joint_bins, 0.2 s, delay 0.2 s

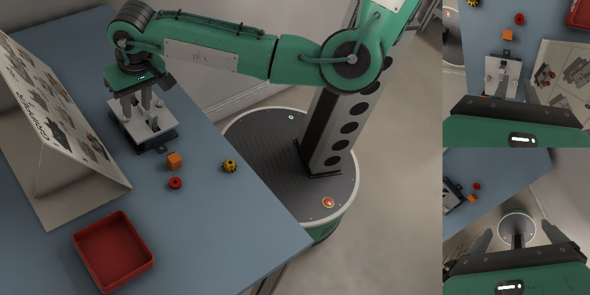R joints 19 7 -33 104 18 -115 38, 495 -80 217, 0 0 -100, 0 -100 0, 110. L joints 36 32 -48 78 46 -86 -38, 611 278 132, -1 1 -100, 93 36 0, 33. Torso joints 945. Base. Camera 692 951 889, -24 -57 -79, -96 24 12

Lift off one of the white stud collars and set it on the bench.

128 128 128 128 128 128 128 255 127 121 126 112 124 140 124 77 128 128 128 128
